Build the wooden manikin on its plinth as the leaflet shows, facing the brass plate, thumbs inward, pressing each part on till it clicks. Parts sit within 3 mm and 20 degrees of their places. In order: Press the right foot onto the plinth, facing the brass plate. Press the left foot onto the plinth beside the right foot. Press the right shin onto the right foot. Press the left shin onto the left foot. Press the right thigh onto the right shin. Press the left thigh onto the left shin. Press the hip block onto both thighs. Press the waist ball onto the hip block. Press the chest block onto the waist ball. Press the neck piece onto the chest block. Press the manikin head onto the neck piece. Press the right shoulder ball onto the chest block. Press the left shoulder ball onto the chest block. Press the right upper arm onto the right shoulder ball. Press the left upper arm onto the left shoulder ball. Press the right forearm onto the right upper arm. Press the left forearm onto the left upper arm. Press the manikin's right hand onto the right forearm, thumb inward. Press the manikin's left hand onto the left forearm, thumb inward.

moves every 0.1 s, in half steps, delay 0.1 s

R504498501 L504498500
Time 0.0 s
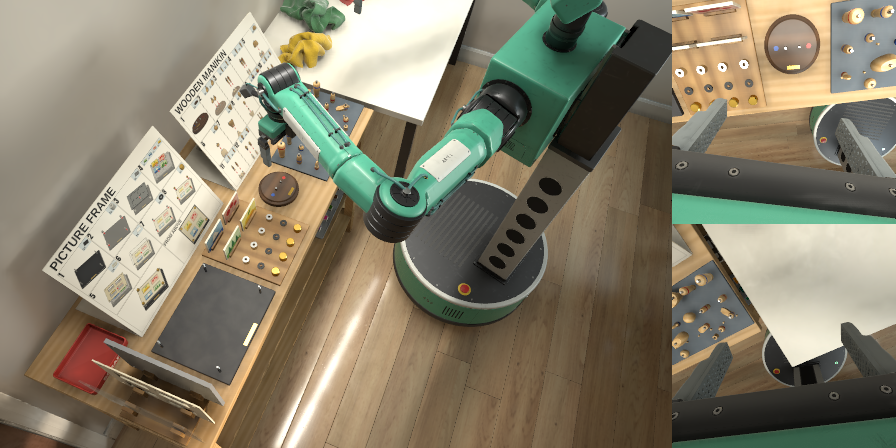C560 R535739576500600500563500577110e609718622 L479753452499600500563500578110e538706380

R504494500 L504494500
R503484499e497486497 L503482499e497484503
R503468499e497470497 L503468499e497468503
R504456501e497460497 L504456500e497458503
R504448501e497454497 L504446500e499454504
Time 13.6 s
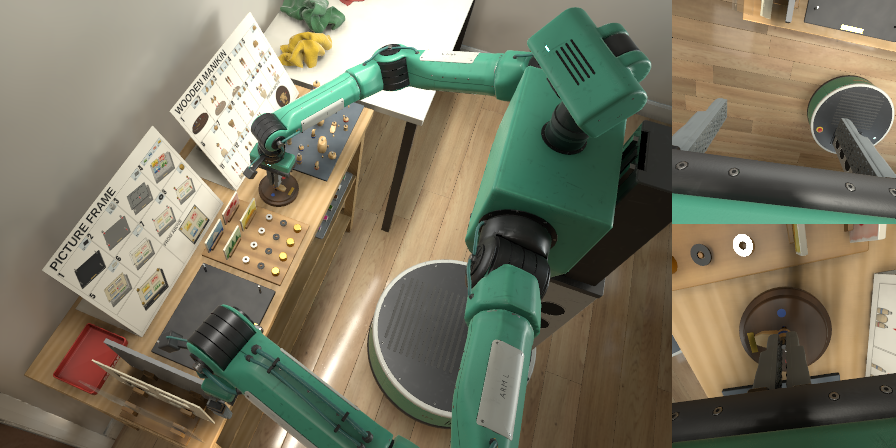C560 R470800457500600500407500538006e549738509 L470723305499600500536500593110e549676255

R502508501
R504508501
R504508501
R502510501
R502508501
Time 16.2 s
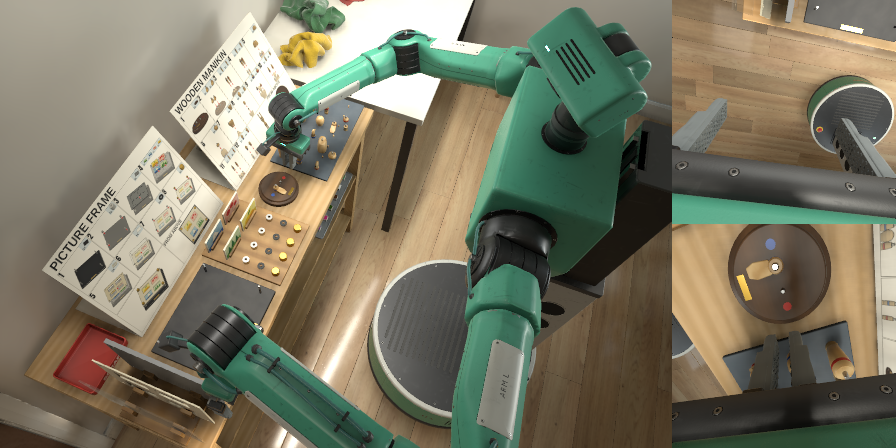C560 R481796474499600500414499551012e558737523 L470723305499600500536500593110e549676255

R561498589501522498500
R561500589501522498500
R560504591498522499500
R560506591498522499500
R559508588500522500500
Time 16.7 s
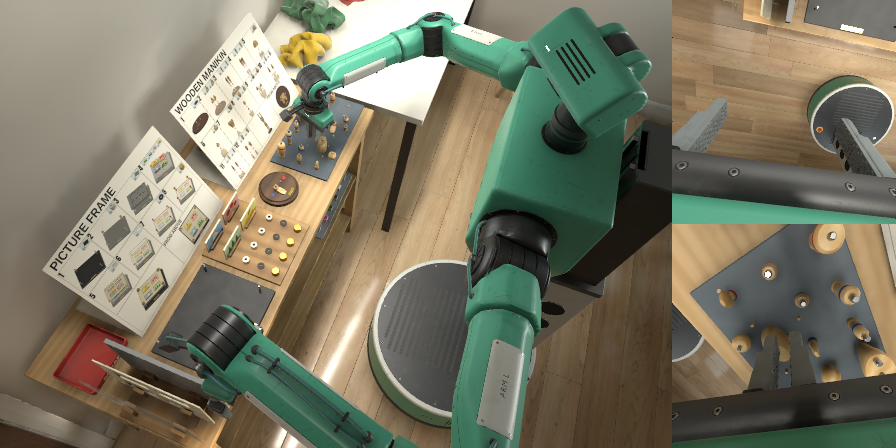C560 R498797502500600500428500570012e583737543 L470723305499600500536500593110e549676255

R558512586500520500500
R553518582501518498500
R541520562501516498500
R526522538500512500500
R515518518500508500500e511498504
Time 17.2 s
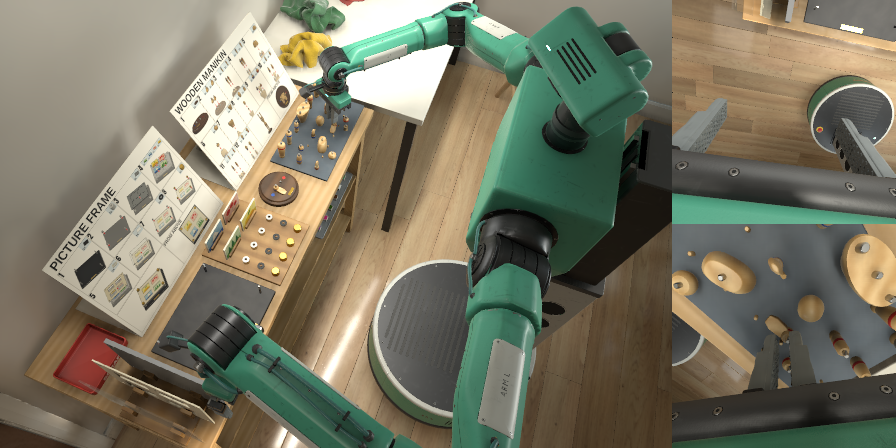C560 R510802520500600500441500581012e599736550 L470723305499600500536500593110e549676255

hold
hold
R502498501
hold
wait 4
R502506501499500502500
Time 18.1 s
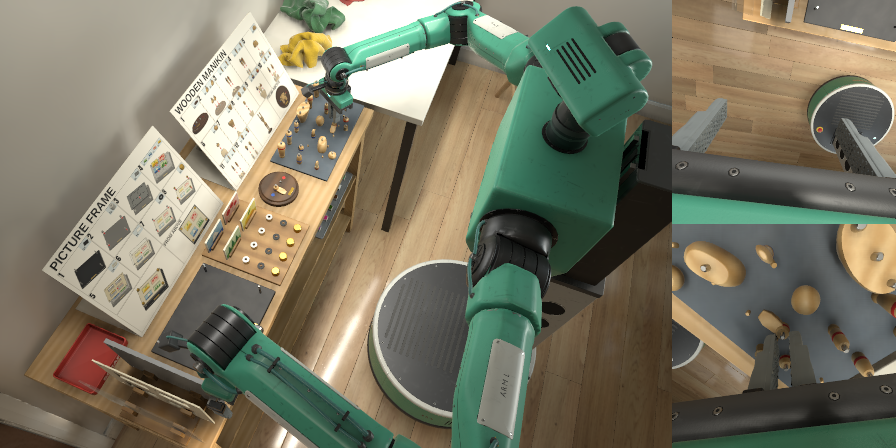C560 R511803521500600500442500581012e599735551 L470723305499600500536500593110e549676255

R503514499
R503514499
R503512499
R502508501
R502504501
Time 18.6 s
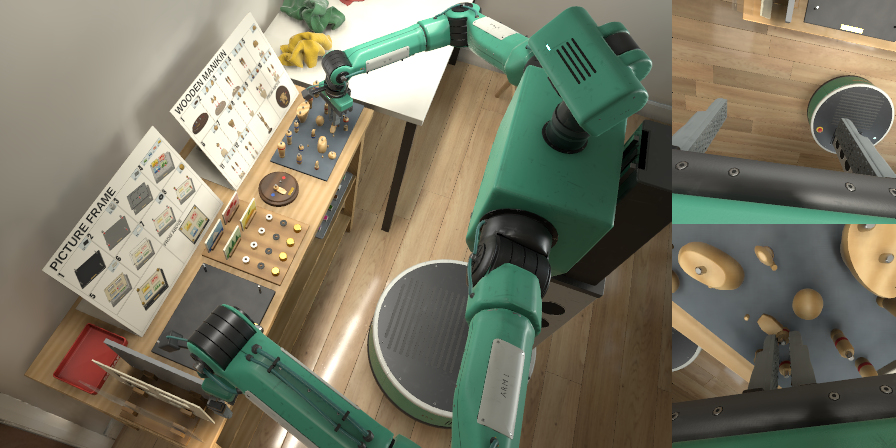C560 R511806521499600500442500581012e599736550 L470723305499600500536500593110e549676255

hold
R502500501499500502488
R502498501
hold
hold
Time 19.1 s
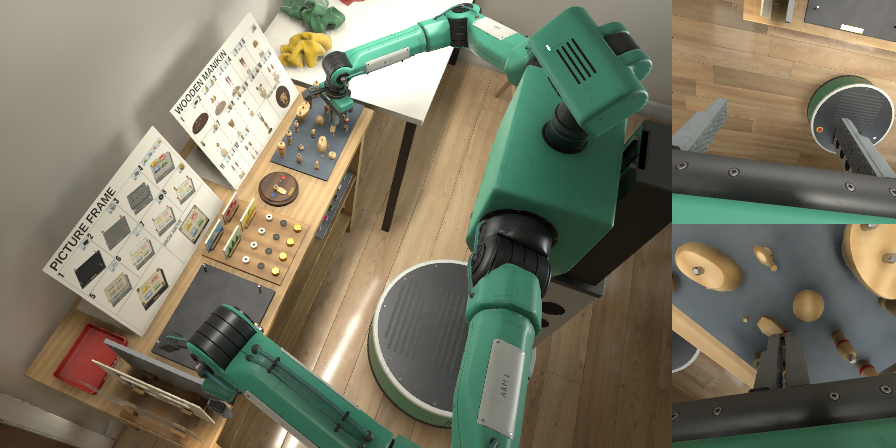C560 R511806521499600500442499581004e599737550 L470723305499600500536500593110e549676255

hold
hold
R501476496499492497500
R495452490499484497500
R478442466501472498500
R460444440500460500500
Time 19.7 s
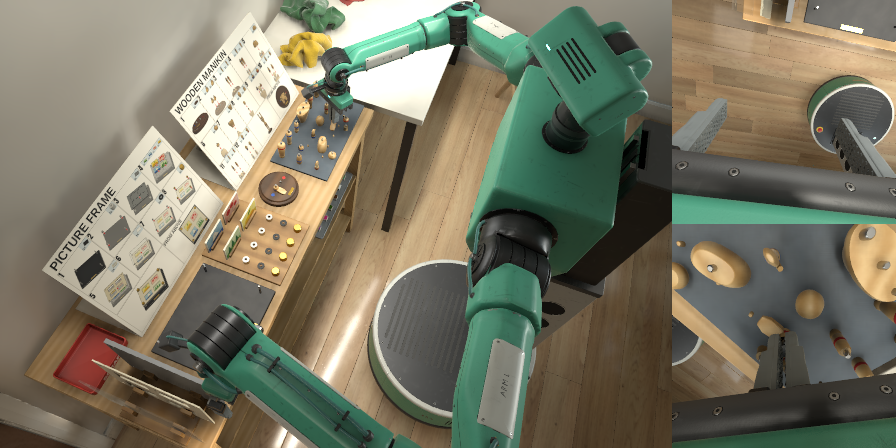C560 R510802520500600499437501578004e598735551 L470723305499600500536500593110e549676255

R450456423500452500500
R447472418500450500500
R446480416500446500500
R446486416500446500500
R445492413499444502500e420494446
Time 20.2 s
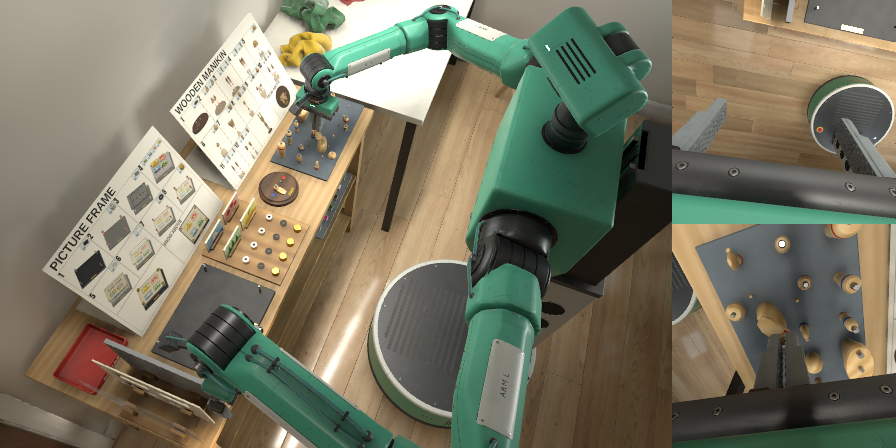C560 R495791497501600499407501537004e575734539 L470723305499600500536500593110e549676255

R444498415499444502500
R444504415499444502500
R444510415499446502500
R448518421501450503500
R454526429501454503500
